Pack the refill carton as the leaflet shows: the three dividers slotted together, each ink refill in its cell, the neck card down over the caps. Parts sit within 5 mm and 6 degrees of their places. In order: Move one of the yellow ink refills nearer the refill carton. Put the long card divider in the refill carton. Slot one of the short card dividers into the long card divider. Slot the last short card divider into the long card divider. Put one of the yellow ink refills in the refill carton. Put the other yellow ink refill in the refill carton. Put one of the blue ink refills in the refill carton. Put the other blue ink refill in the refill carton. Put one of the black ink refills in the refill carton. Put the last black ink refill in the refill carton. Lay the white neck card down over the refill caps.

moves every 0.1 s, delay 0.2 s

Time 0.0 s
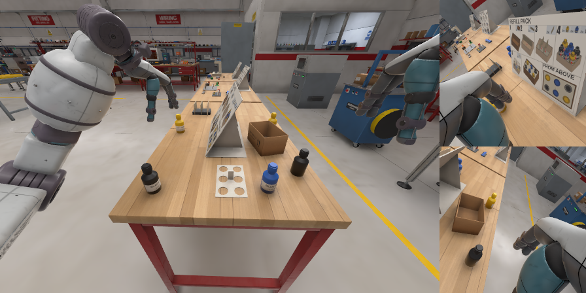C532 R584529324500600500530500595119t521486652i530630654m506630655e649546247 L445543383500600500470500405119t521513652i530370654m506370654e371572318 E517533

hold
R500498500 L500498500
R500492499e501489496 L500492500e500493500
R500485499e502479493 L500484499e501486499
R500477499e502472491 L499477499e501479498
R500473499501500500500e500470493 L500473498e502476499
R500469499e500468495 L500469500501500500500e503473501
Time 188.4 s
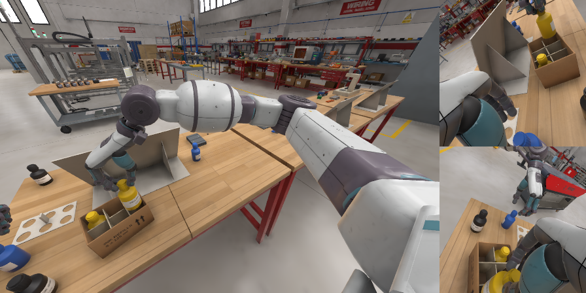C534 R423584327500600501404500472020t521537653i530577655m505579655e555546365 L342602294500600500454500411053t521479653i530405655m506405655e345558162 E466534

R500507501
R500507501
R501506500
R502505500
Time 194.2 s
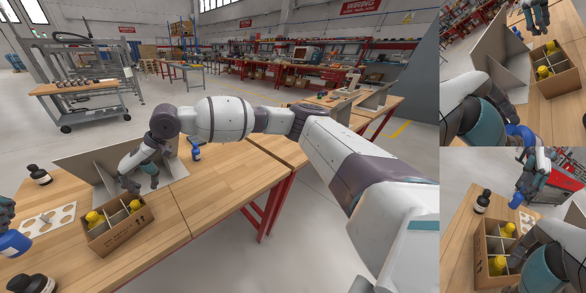C534 R434597337500600501403501476032t522531653i530584655m505585655e568552363 L350595298500600500454500411019t522462653i530425654m506420654e345557165 E466534

R543497540500515500500e548495486 L521475511
R543496541500516500500e546492485 L523477513
R541496541500516500500e542492484 L526479514
R540496540500516500500e540495483 L528485515
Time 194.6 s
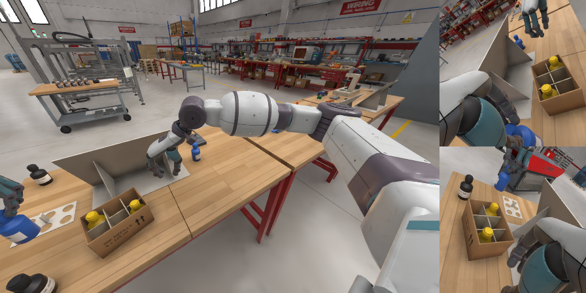C534 R452595354500600501400500498032t522531653i530584655m505585655e591549358 L360583303500600500454500411019t522462653i530425654m506420654e343555172 E466534

R539496539500516500500e536494483 L529489516500499500500
R538498538500516499500 L531496516
R534497539500515499500t500498500i500502500m501502500 L532498517
R525497541500514500500 L533500517500499500500
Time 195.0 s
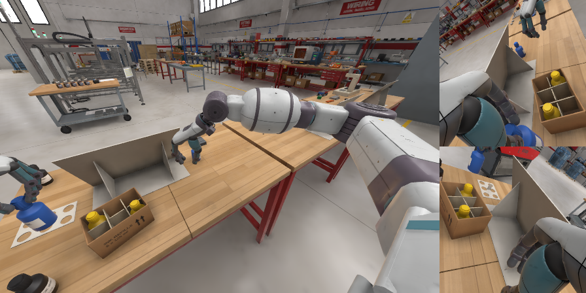C534 R468594371500600500402500520032t522531653i530584655m505585655e606547351 L372579310500600500455500411019t522462653i530425654m506420654e343555181 E466534

R515499544500513500500 L532501518
R503502546501511500500t500497500i500503500m500503500 L532501518501499500500e500500522
R492504547501510499500t500499500i500501500m500501500e483499510 L531501517501499500500
R484504548501509499500t500496500i500504500m500504500 L531500517
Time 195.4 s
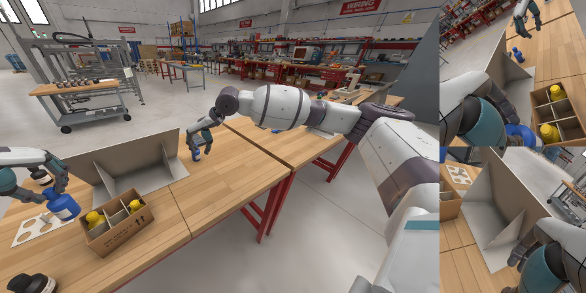C534 R475594388500600499407500537037t521529653i530587655m506587655e609547349 L385579317500600500456500410019t522462653i530425654m506420654e343556190 E466534

R480502549501508500500t500499501i500501500m500501500 L530499516500499499500
R480506545501507500500t500496500i500504499m500504499 L528501515
R481508539501507500500t500499500i500501500m500501500 L526502512500499500500
R483510531501505500500t500496500i500504500m500504500e475503510 L521504510501499500500
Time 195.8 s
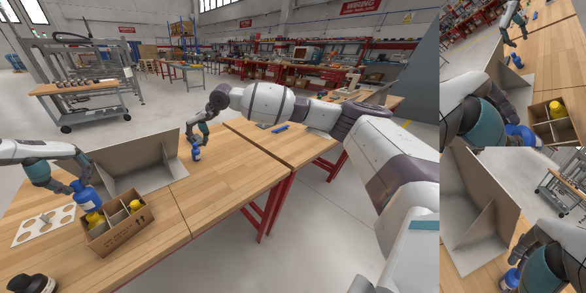C534 R469595407500600499412501548043t521526654i530590655m506590655e598548355 L397579323500600500458500409019t522462653i530425654m506420654e344556200 E466534

R485511525501504500500t500495500i500504500m500504500e479502508 L515506507501499500500
R488511516i500504500e486502505 L508507505
R491511509 L504507503
R494508505 L501504502
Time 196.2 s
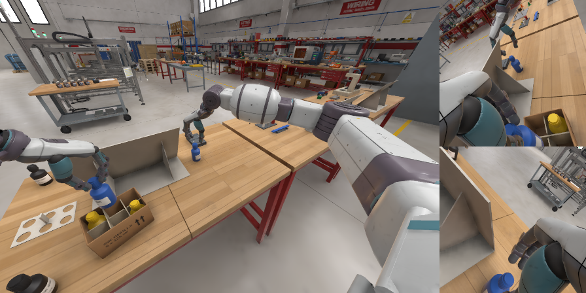C534 R463599418501600499415501553053t521521653i530595655m506595654e589549358 L404582327500600500459500409019t522462653i530425654m506420654e344558205 E466534

R496505503 L501503500
R498502501
hold
hold
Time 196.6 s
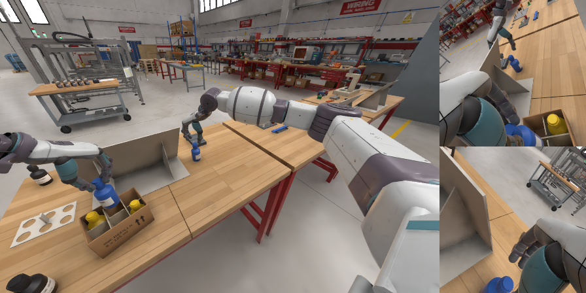C534 R461602420501600499415501553054t521521653i530595655m506595654e587550359 L404583327500600500459500409019t522462653i530425654m506420654e345558205 E466534

R500500500 L500500500
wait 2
L500501499
L499502499500500501500
L499504498
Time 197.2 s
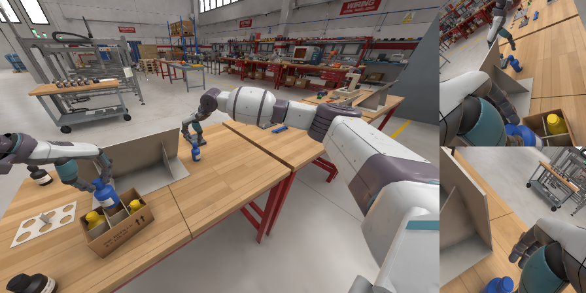C534 R461602419500600500415501553054t521521653i530595655m506595654e587550359 L404583327500600500459500409019t522462653i530425654m506420654e345558205 E466534

L500505498500500501500m500507497
L501506498
L501505499
L500506500
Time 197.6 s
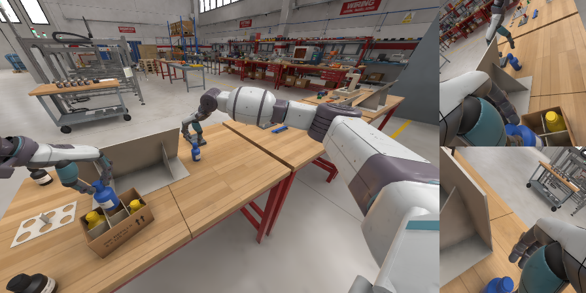C534 R461602419500600500415500553054t521521653i530595655m506595654e587550359 L404585326499600500459500409019t522462653i530425654m506420654e345559204 E466534

L500506500
L500506501
L500506501
L500507501
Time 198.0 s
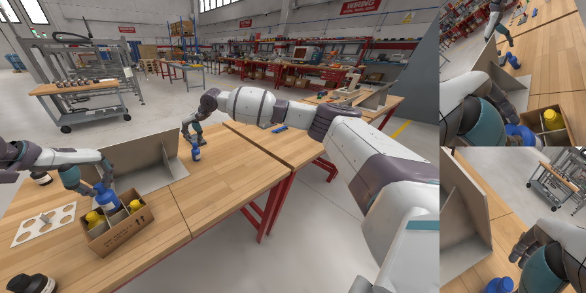C534 R461602419500600500415500553054t521521653i530595655m506595654e587550359 L404588326499600500459500409019t522462653i530425654m506420654e345560204 E466534

L499508500
L499509499e500500497
L499511499
L500512499
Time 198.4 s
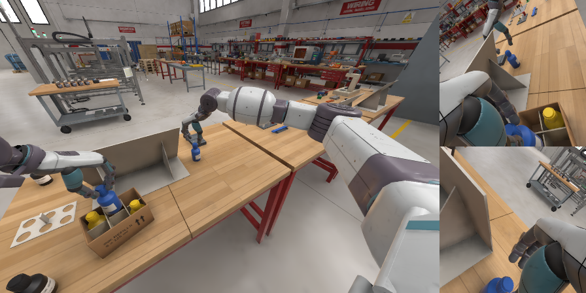C534 R461602420500600500415500553054t521521653i530595655m506595654e587550359 L404592326499600500459500409019t522462653i530425654m506420654e345562203 E466534

R500502501t500501500i500499500 L501514500
R500504501 L501515500
R501506501t500502500 L501516500
R501509501t501506500i500497500m500499500 L501516499
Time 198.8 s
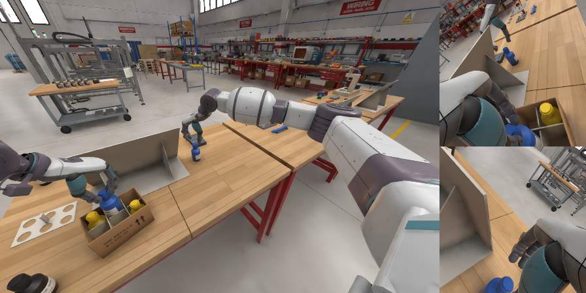C534 R461602420500600500415500553053t521521653i530595655m506595654e587550359 L404596327499600500459500409019t522462653i530425654m506420654e345563202 E466534

R501510501t500501500i500498500 L501515499
R501511501t500501500i500499500 L500516500
R502511501t500505499i500497499m500498499 L500516501
R502511501t500501500i500498500m500499500 L499513501
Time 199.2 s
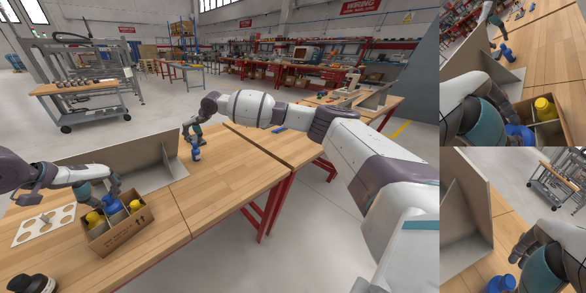C534 R461607420500600500415501553049t521524653i530593655m506594654e587552359 L404604326499600500459500409019t522462653i530425654m506420654e346567201 E466534

R501509501t500502500i500497500m500496500 L500510500
R501507500t500502500i500499500m500499500 L500508499
Rt500500501 L500507499
Rt500499500 L500505500
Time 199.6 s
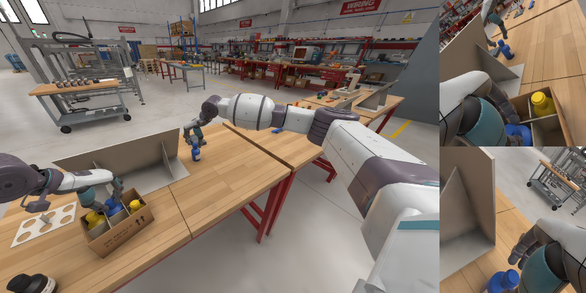C534 R462610421500600500415500553044t521526653i530590654m506591654e587553359 L404608326499600500459500409019t522462653i530425654m506420654e346569201 E466534

Rt500505499i500497500m500498500
Rt500500499i500500501m500500501 L500501500
Rt500501500i500501500
Rt500497500i500501500m500498500
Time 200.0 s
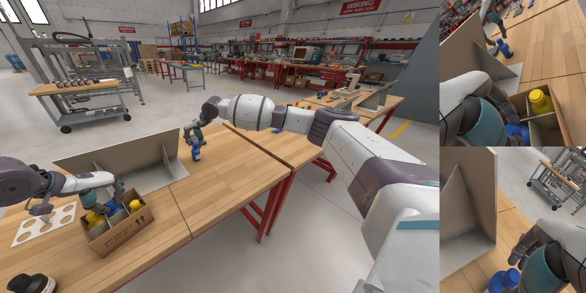C534 R462611421500600500415500553040t522529653i530588654m506591654e587554359 L404610326499600500459500409019t522462653i530425654m506420654e346570201 E466534

hold
Rt500500501i500499500 Lt501490497i499506498m501505498
Rt500504500i500496500m500496500 Lt500496499i500502499m500502499
Rt500504500i500496500m500495500 Lt500501500i500499500m500499500
Rt500505500i500496500m500495500
Ri500496500m500495500 Li500499500m500499500
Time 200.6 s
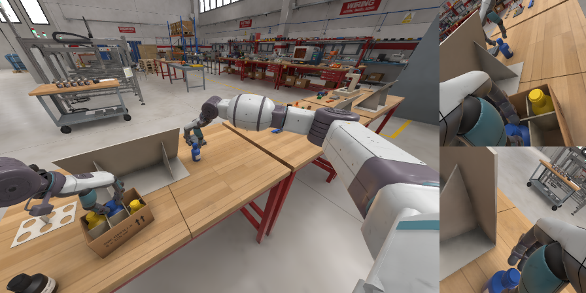C534 R462611421500600500415500553037t522529653i530587654m506587654e587554359 L404610326499600500459500409020t521463653i530425654m506420654e346570200 E466534

Rt500504500i500496500m500495500 Lt500501500i500499500m500499500
Rt500504500i500495500m500495500 Lt500503500i500497500m500497500
Rt500504500i500495500m500495500 Li500497500m500497500
Rt500504500i500495500m500495500 Lm500498500
